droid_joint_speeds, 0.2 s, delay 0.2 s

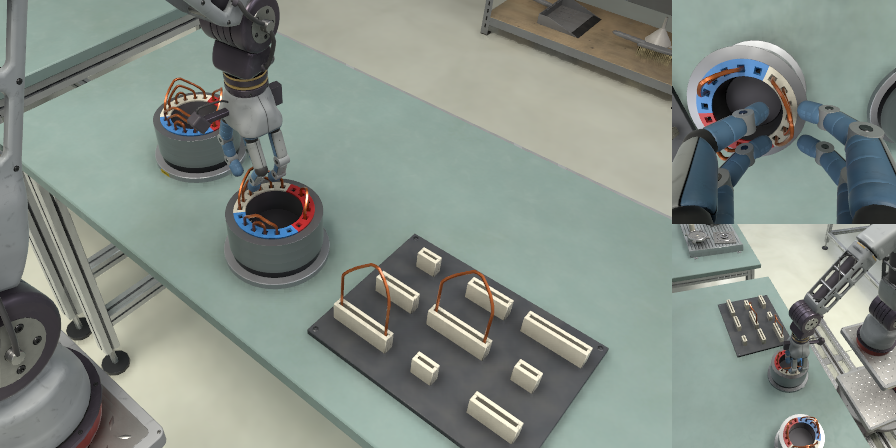R joints -7 16 121 0 43 -73, 719 53 987, 0 0 -100, 18 98 0, 25, tips 18 -21 147, 18 20 147, -18 21 146, -18 -20 147. Torso joints 409. Base. Camera 217 -539 1636, 54 46 -71, 66 -75 1

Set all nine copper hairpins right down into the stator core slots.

[0.06, -0.12, -0.05, 0.00, 0.16, 0.06, 0.80, 0.000, 0.000, 0.000, 0.000, 0.000, 0.000, 0.000, 0.000, 0.000, 0.000, 0.000, 0.000, 0.000, 0.000, 0.000, 0.00]
